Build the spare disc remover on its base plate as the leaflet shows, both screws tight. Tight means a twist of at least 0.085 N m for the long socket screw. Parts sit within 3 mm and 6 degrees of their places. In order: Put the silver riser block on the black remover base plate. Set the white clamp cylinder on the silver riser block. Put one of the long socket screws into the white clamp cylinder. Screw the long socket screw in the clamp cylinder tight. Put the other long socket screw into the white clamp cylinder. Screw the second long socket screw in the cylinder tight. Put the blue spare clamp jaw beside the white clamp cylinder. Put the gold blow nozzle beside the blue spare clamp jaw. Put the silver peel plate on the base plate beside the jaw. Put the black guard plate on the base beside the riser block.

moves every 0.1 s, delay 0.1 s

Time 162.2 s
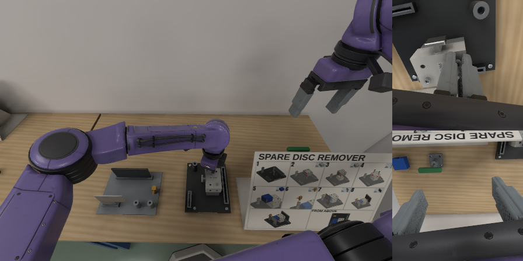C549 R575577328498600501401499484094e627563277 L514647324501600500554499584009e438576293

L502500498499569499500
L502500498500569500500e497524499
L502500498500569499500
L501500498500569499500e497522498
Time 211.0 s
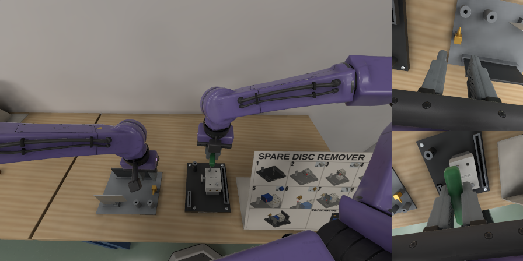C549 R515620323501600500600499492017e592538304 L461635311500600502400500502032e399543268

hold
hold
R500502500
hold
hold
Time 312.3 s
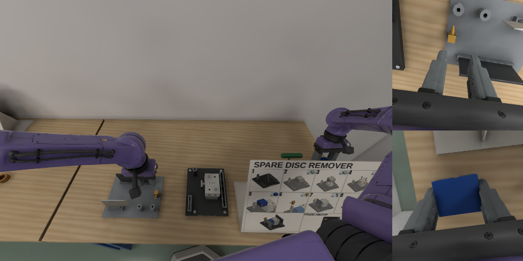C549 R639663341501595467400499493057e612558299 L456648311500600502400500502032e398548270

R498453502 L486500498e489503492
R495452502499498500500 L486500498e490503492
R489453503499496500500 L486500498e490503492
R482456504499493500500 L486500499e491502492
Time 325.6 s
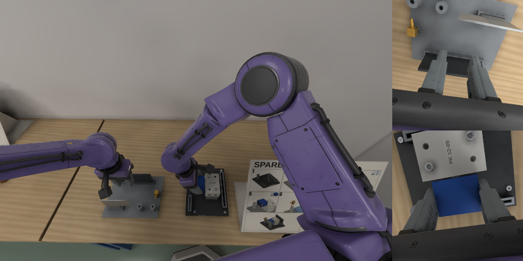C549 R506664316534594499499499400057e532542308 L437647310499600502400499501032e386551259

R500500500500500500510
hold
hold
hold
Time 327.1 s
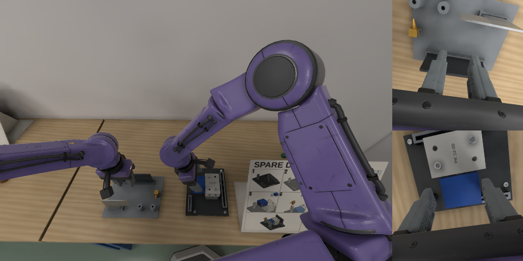C549 R505656318533594499499499400067e536537306 L438648310499600502400499501032e387550260

R517471528500500507500 L509503500
R520473531500500508500e546489502 L510503501
R522473531500500507500e547492501 L511503501
R524472530500499507500 L511503501
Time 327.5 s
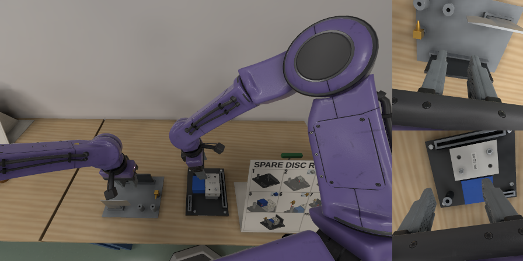C549 R511644327524597499500499400067e553530306 L441649310499600502400499501032e389550263

R528472528500500507500 L512503500
R532473525500500506500 L513503500
R535475522500500506500 L515503499
R537476521500500505500 L516503500
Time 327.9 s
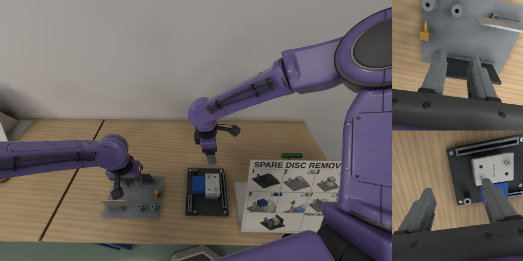C549 R519636336517599499501499400067e566528305 L445650310499600502400499501032e391550265

R537476520501500505500 L516503499e508502509
R537476518501500505500 L516504499
R539478515500500505500e545505484 L515504499
R540481512500500504500e544507483 L513505499
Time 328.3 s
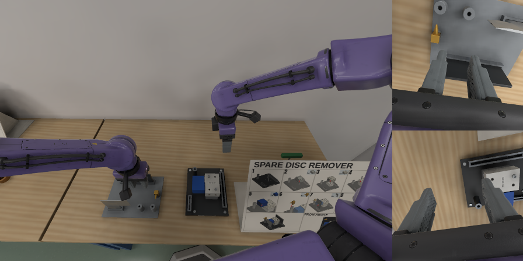C549 R532627344510600499501499400067e585528299 L451651310499600502400499501032e395550269

R543485509500500504500 L513506499
R545489506500500503500 L512508499
R547492504500500503500 L511510500
R549494502500500502500 L508511500
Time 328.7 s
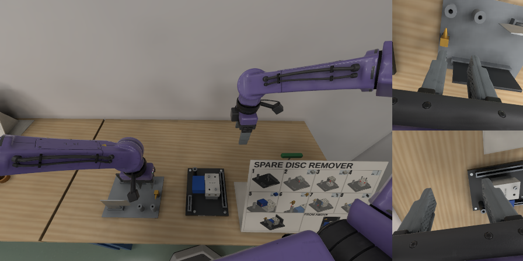C549 R547622347504600499501499400067e599531292 L455653310499600502400499501032e399551273

R549495501500500502500e538517475 L507512500
R548496499500500502500 L506512499
R541497499500500502500 L505511500
R534498499e527522483 L504510500
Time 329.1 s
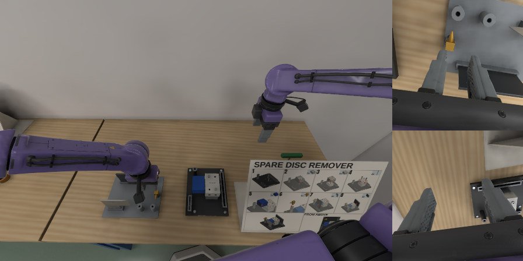C549 R563620347501600499501499400067e612538284 L458657310499600502400499501032e401553275

R528497499499500501500e536549489 L503509500
R526497499e540571492 L503509500
R527497500500501501500e535578493 L504508500
R525498501e522560493 L504507500
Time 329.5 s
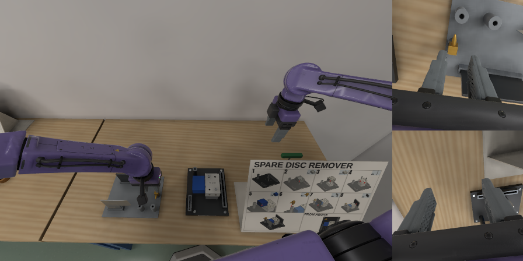C549 R573619347499600499502499400067e625557280 L459660310499600502400499501032e403554277

R518499501e511539496 L503507499
R509499500e504519499 L501507499
Re502508499 L501506499
R500499500500500500500 L501505500
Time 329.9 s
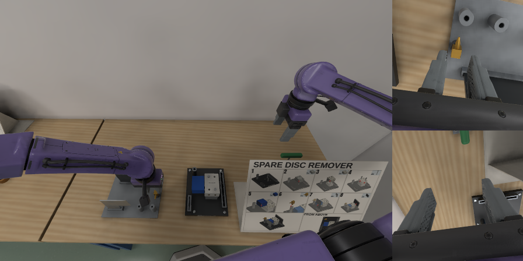C549 R579619347498600499501499400067e627568279 L460663310499600502400499501032e403556278

L501504500
L501503500
L501502500
hold
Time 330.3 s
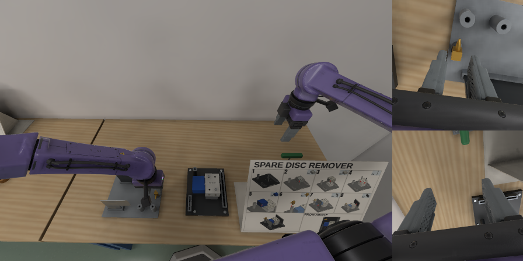C549 R579619347498600499501499400067e627568279 L460664310499600502400499501032e404556279

hold
hold
hold
L500500500500500500496
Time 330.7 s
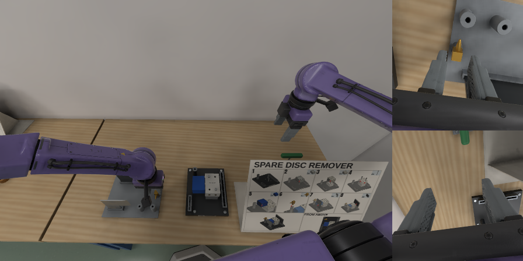C549 R579619347498600499501499400067e627568279 L460665310499600502400499501032e404556279

L500503500
L500507501e499508502
L500512501
L501514501
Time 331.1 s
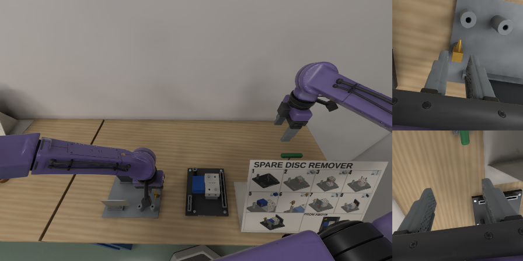C549 R579619347498600499501499400067e627568279 L460665310499600502400499501028e404557279

L501515500
L501514500
L501512499
L500509499
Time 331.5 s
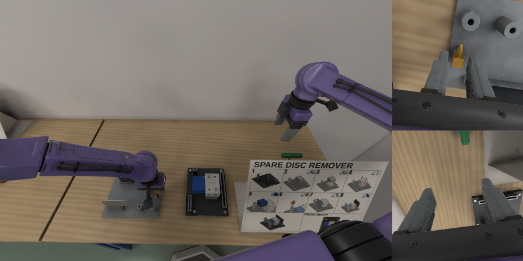C549 R579619347498600499501499400067e627568279 L461671310499600502400499501028e405561281

L499506499
hold
hold
hold
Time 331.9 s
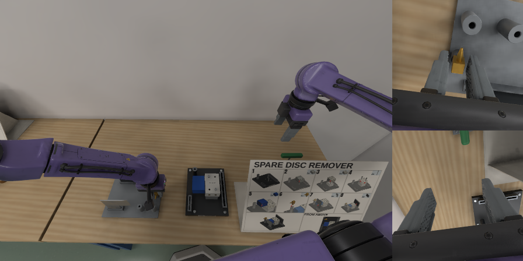C549 R579619347498600499501499400067e627568279 L461673310499600502400499501028e406562282

L500500500500500500472
hold
hold
hold
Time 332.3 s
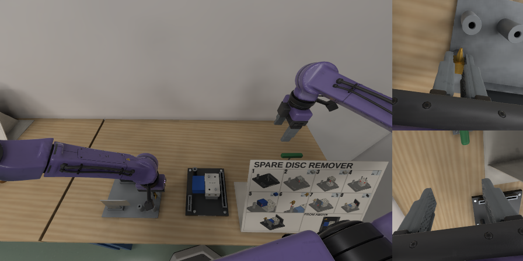C549 R579619347498600499501499400067e627568279 L461673310499600502400499501015e406562282

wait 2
L501497501
L501494501
L501489501
L501484500
L501479500e493489493
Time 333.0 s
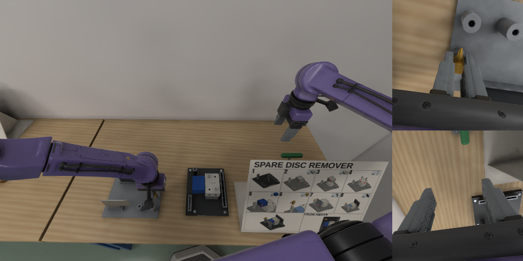C549 R579619347498600499501499400067e627568279 L461670310499600501400499501015e406560281

L502474500
L503470500500502500500
L505467500500504500500
L511464502500508500500
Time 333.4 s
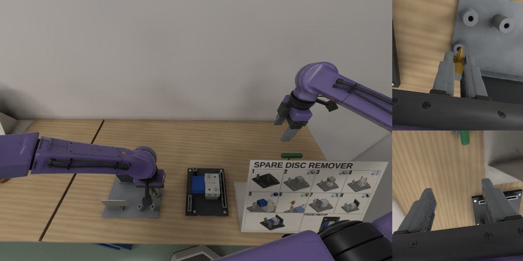C549 R579619347498600499501499400067e627568279 L462661310499600502400499503015e404555278

L517464505500512500500e503487496
L521468508500516500500
L521474509500518499500
L519484510500521499500
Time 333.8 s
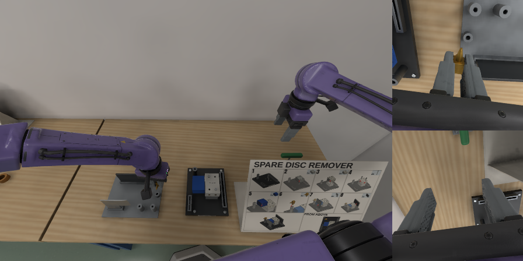C549 R579619347498600499501499400067e627568279 L468649313500600502402499519015e406551278

L517492511500522500500
L517499511500524500500
L517501512500524500500e510514511
L517500512500525500500e509515511
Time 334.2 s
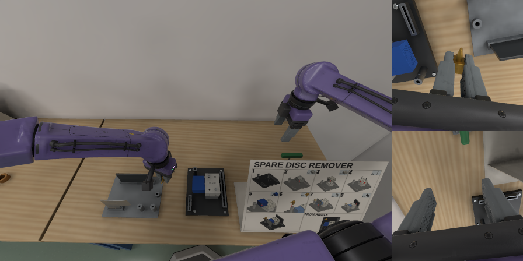C549 R579619347498600499501499400067e627568279 L474647317501600502411500545015e409553281

L516500512500525500500e509515510
L516499512501525500500e510512509
L517500511501524500500
L516500511501524500500
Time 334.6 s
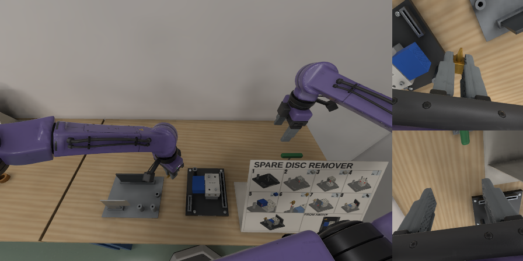C549 R579619347498600499501499400067e627568279 L479648320501600502425499566015e412557283

L517501511500524500500
L516501511500525500500
L516500511500525500500e512514508
L516500511500525500500e511514507
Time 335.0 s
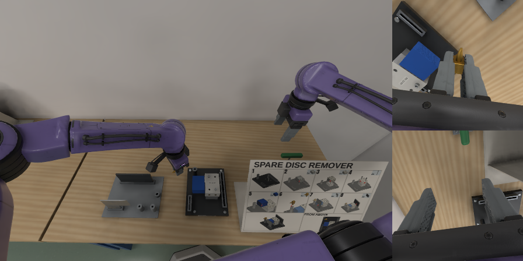C549 R579619347498600499501499400067e627568279 L485648325501600501450499587015e417561287

L516501511500524500500e511516507
L517502511501524500500
L517501511501524499500
L516501511501524499500
